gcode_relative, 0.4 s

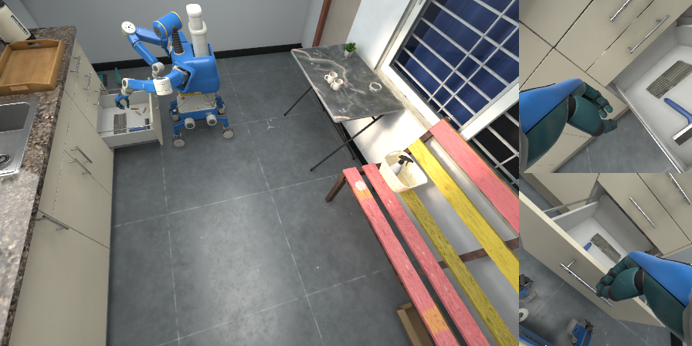R 311 -2 307, -17 0 -99, 99 0 -17, 0, tips 14 43 125, 21 52 126, 4 52 125. L 518 277 422, 0 0 -100, -100 1 0, 15, tips 15 -32 124, 21 -62 125, 4 -62 126. Base. Camera 9 1825 1683, -20 -50 -84, -96 28 6

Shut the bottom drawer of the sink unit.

T1 G91 G1 X-20.3 Y2.3 Z-47.5 A-0.4 B-1.5 C-0.4 S0.0
T2 G91 G1 X0.0 Y0.0 Z0.3 A0.0 B0.0 C0.0 S15.0
